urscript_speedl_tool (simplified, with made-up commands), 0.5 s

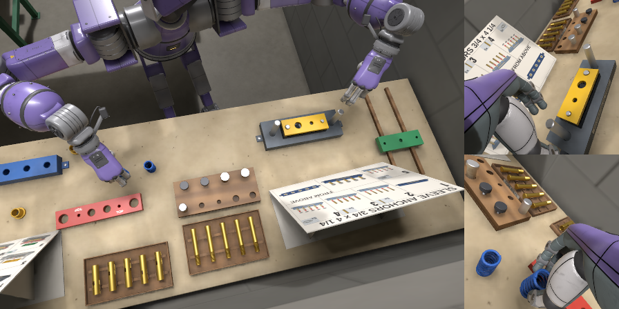R -301 832 210, 0 100 0, 59 0 -81, 25, tips 15 25 124, 24 64 125, 6 66 125, -10 42 57. L 395 734 450, 0 100 0, 44 0 90, 54, tips 15 -12 124, 24 -82 125, 6 -82 125, -10 -40 66. Base. Camera 920, 4 95 31, 100 -4 0

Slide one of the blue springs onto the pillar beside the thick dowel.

right: speedl(in_tool([0.086, 0.030, -0.119, -0.01, 0.00, -0.05]), a=5)
right: rq_move(229)
right: set_thumb([0.000, 0.000, 0.000])
right: set_index([-0.001, -0.002, 0.001])
right: set_middle([0.000, 0.000, 0.000])
right: set_ring([0.000, 0.002, -0.002])
left: speedl(in_tool([0.000, 0.000, 0.000, 0.00, 0.00, 0.00]), a=5)
left: rq_move(109)
left: set_thumb([0.000, 0.000, 0.000])
left: set_index([0.000, 0.000, 0.000])
left: set_middle([0.000, 0.000, 0.000])
left: set_ring([0.000, 0.000, 0.000])
set_base([0.000, 0.000, 0.000])
